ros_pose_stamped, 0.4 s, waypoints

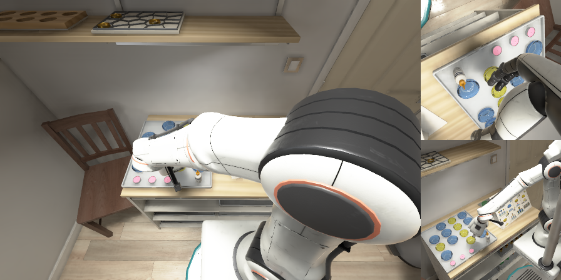R 419 254 205, 60 -58 -55, 1 69 -72, 101, tips 21 5 177, 33 128 178, 9 128 178, -14 58 93, -30 55 84. Base. Head 0 50. Camera 17 158 828, 64 0 -77, 0 -100 0
pose: {position: {x: 0.4193, y: 0.2541, z: 0.2045}, orientation: {x: -0.119, y: 0.871, z: -0.375, w: 0.295}}
gripper: {position: 0.1010}
thumb: {thumb_x: 0.0214, thumb_y: 0.0053, thumb_z: 0.1767}
index: {index_x: 0.0333, index_y: 0.1275, index_z: 0.1777}
middle: {middle_x: 0.0091, middle_y: 0.1276, middle_z: 0.1778}
ring: {ring_x: -0.0140, ring_y: 0.0575, ring_z: 0.0934}
little: {little_x: -0.0299, little_y: 0.0551, little_z: 0.0844}
base: {forward: 0.0000, left: 0.0000, turn_left: 0.000}
head: {pan: -0.001, tilt: 0.881}

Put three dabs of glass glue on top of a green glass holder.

pose: {position: {x: 0.4113, y: 0.2581, z: 0.1985}, orientation: {x: -0.188, y: 0.853, z: -0.376, w: 0.310}}
gripper: {position: 0.0698}
thumb: {thumb_x: 0.0215, thumb_y: 0.0212, thumb_z: 0.1767}
index: {index_x: 0.0333, index_y: 0.1097, index_z: 0.1777}
middle: {middle_x: 0.0091, middle_y: 0.1098, middle_z: 0.1779}
ring: {ring_x: -0.0140, ring_y: 0.0576, ring_z: 0.0935}
little: {little_x: -0.0296, little_y: 0.0550, little_z: 0.0843}
base: {forward: 0.0003, left: -0.0005, turn_left: 0.001}
head: {pan: -0.006, tilt: 0.881}
